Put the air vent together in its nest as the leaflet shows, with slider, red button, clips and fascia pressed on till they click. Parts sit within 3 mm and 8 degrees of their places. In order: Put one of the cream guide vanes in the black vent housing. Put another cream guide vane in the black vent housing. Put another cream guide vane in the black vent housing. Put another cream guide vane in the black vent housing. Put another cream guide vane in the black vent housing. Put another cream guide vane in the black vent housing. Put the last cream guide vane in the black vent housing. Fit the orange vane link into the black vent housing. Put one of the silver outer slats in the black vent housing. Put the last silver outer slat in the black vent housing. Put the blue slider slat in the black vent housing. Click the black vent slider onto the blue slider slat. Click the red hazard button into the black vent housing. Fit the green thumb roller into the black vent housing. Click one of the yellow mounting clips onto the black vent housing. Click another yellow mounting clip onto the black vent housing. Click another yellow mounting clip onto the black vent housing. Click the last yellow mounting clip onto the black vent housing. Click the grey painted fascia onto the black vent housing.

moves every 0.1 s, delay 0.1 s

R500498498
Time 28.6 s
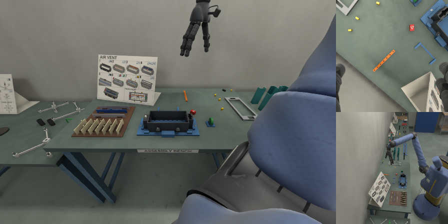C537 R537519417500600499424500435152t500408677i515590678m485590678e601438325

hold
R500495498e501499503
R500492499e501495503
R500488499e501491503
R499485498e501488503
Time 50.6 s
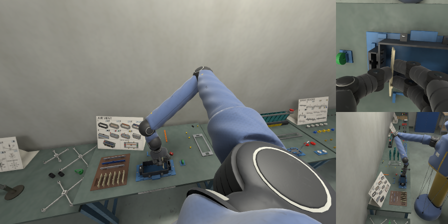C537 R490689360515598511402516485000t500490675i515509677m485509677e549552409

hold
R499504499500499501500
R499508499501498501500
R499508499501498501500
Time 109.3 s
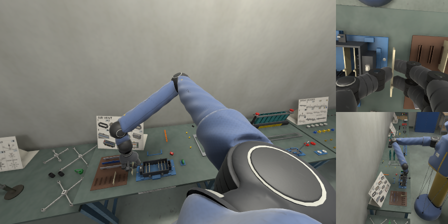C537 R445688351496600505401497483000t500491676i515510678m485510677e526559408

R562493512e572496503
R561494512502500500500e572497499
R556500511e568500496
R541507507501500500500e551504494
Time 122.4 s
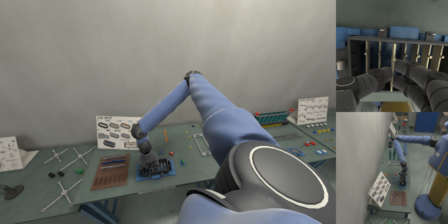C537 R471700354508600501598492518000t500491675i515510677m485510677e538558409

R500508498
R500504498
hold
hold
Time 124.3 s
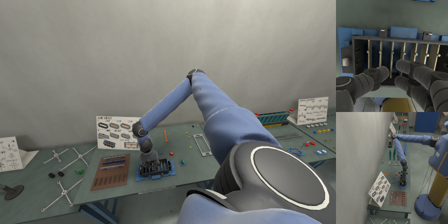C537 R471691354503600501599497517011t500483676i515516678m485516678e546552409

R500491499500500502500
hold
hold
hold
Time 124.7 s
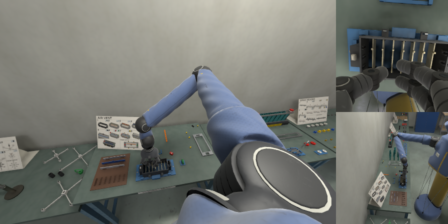C537 R471688354500600500598500517012t500482676i515516678m485516678e548551409

Rt500490504i500511503m500511503
Rt500469508i500533507m500534507
Rt500446505i500557504m500555504
Rt500441498i500559498m500555499
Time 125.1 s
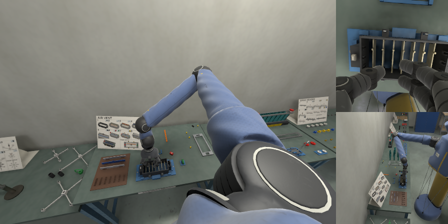C537 R471688354500600500598500517051t500463683i515536684m485537684e548551409

Rt500459494i500544493m500541494
Rt500476494m500525494
Rt500488495m500512496
Rt500493497
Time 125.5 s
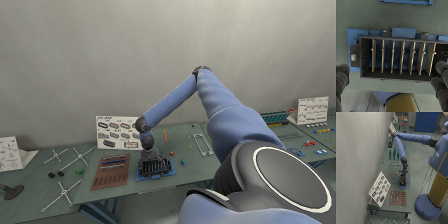C537 R471688354500600500598500517152t500411678i515589679m485588679e548551409

Rt500501498i500500498m500501498
Rt500504500i500491502m500489503
Rt500527508i500477506m500477506
Rt500529509i500477506m500477506
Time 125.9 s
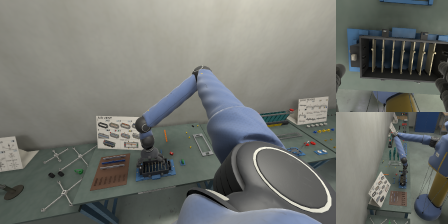C537 R471688354500600500598500517151t500411677i515585679m485585679e548551409

Rt500529507i500477504m500477504
Rt500525503i500477502m500477502
Rt500518501i500477501m500477501
Rt500515500i500477500m500477500
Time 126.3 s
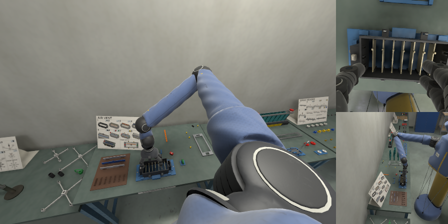C537 R471688354500600500598500517086t500447686i515555684m485555685e548551409

Rt500511498i500477498m500478498
Rt500511497i500482497m500483497
Rt500512497i500487497m500488497
Rt500512495i500491496m500491496
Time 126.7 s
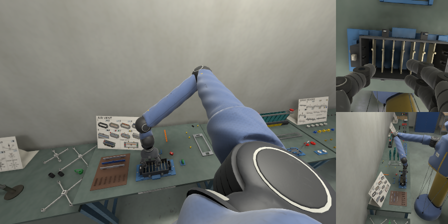C537 R471688354500600500598500517045t500462683i515530682m485530683e548551409

Rt500512495i500493496m500493496
R500498500500502500500t500496493i500512494m500511494
R503497508500511500500t500490488i500512481m500511481
R506496517500521500500t500491482m500510482
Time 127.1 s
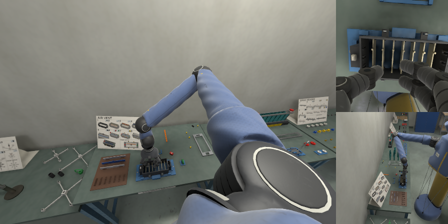C537 R471687355500600500599500515035t500470677i515528676m485528677e550551409

R510497526500532500500t500497484i500502487m500502487
R512499532500539500500t500503490i500494496m500495496e534501496
R513502535500542500500i500491499m500490499e532501496
R512503535500543500500t500503499i500487500m500487500e531503495
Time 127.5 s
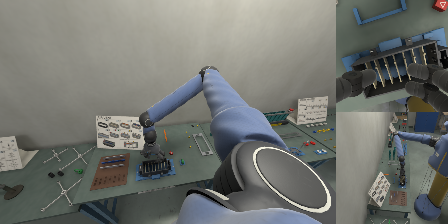C537 R475687367500600500594500467040t500468659i515530661m485530661e562551408

R511504534500543500500t500505500i500495500m500494500e529506495
R512505534500542500500t500508500i500494499m500495499e527506495
R512506535501542500500t500507500i500499499m500499499e524505496
R513508535501543500500t500503498i500495498m500495498
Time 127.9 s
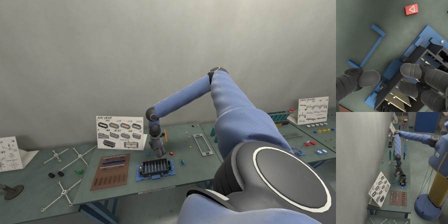C537 R480690382500600499556499417025t500474659i515521660m485520660e573552405

R512508534501542500500t500501500i500498500m500498500
R513508534500542500500t500504500
R512507534500542500500e514505496
R512507534501543500500t500505498i500496499m500496499
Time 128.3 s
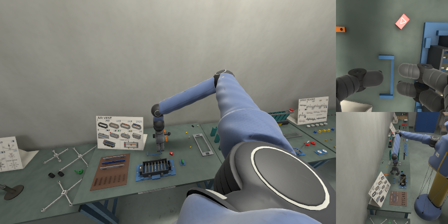C537 R485694397500600499497499400019t500477658i515518660m485518660e580556403

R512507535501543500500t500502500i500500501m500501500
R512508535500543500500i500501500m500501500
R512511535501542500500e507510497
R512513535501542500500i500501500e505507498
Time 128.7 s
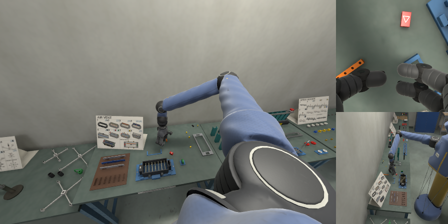C537 R490697413500600499439499421015t500480658i515518660m485518660e584558402

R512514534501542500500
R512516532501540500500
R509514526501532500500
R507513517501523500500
